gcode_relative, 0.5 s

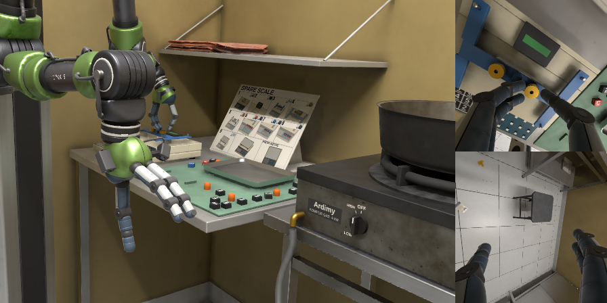R 336 -396 149, 48 -34 -81, 66 -47 59, 126, tips 0 -75 146, 12 74 147, -12 74 147. L 109 683 114, 0 1 -100, 95 -30 0, 24, tips 0 24 147, 12 -17 147, -12 -17 147. Base. Camera 498 -1076 423, -8 97 -21, 99 9 5

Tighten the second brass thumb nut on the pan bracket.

T1 G91 G1 X0.2 Y-0.5 Z-0.2
T2 G91 G1 X-1.1 Y-0.5 Z0.8 A0.0 B0.1 C61.4 S19.7
T2 M100 (thumb) 0.0 -5.2 -1.1
